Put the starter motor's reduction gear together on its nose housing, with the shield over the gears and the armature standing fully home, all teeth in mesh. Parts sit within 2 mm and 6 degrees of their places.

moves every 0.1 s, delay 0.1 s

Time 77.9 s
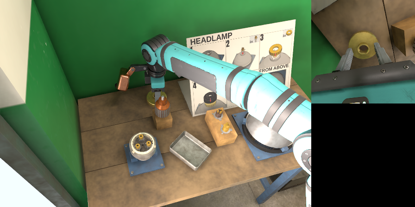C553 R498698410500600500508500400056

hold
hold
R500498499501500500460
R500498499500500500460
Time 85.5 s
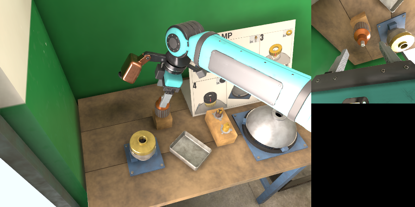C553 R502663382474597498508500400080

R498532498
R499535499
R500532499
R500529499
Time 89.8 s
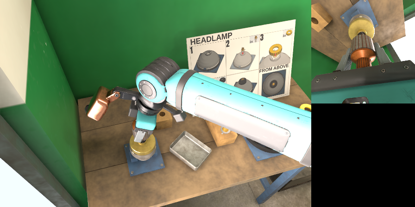C553 R485663347475597501494499400054

hold
hold
R501496499501500501500
R500498499
R500501499
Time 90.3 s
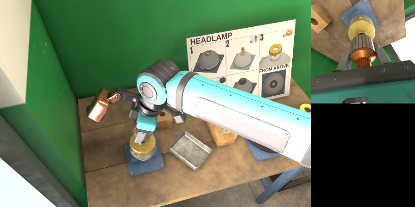C553 R485664347474597502494500400054

R500505499
R501507499
R502507499
hold
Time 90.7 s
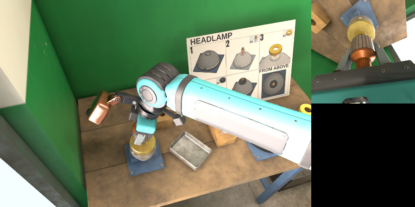C553 R484666347474597502494500400054

hold
hold
R501500500500500500520
hold
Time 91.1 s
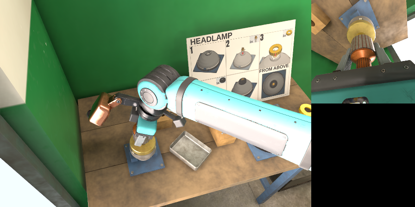C553 R484667347473596502494500400054

R501501500
hold
R501498500
R501488500
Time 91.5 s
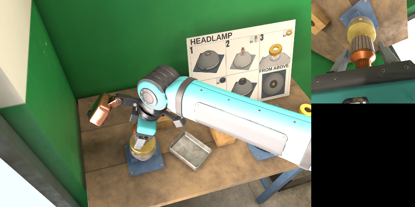C553 R484668347474596502494500400074

R500477501
R500465500
R500458500
R502449500
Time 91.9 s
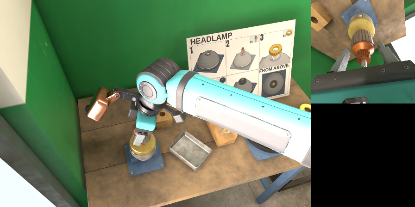C553 R484661347474596502494500400074

R504443500
R514440499
R524443498
R529454498
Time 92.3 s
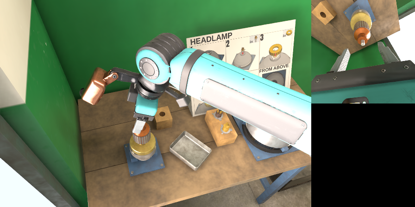C553 R486643347474596502494500400074

R528467498
R519482499
hold
hold
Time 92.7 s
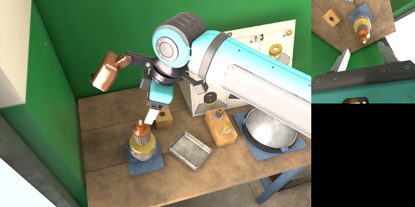C553 R494633347473596502494500400074

hold
hold
hold
hold
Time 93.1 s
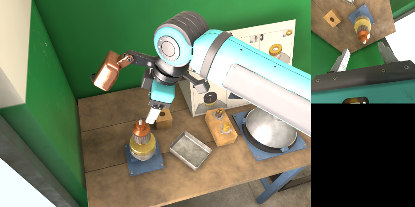C553 R494633347474596502494500400074

hold
hold
hold
hold
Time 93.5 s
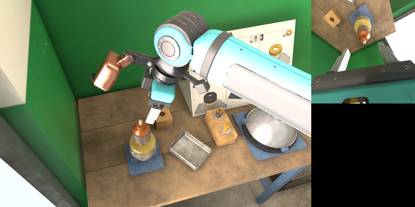C553 R494633347474596502494500400074

done
